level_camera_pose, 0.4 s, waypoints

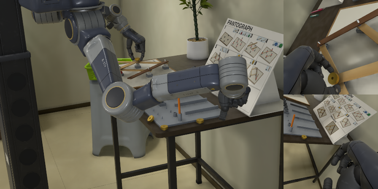R 203 495 1233, -8 95 30, 33 -26 91, 16, tips 18 25 107, 17 68 108, 6 43 74, -10 40 66, -22 39 60. L -57 563 2164, 0 100 0, -93 0 36, 15, tips 15 -26 124, 16 -69 126, 6 -44 69, -10 -41 62, -22 -41 56. Base. Camera 629, -2 33 94, 100 6 0
R551624558492595530533474591016t500500500i500500500m500500500r500500500l500500500 L486641791500600500407500536015t500500500i500500500m500500500r500500500l500500500 B500500500

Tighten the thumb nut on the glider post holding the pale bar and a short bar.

Rr500500499l500501500 L486641791500600500407500536000t500486497i501514498
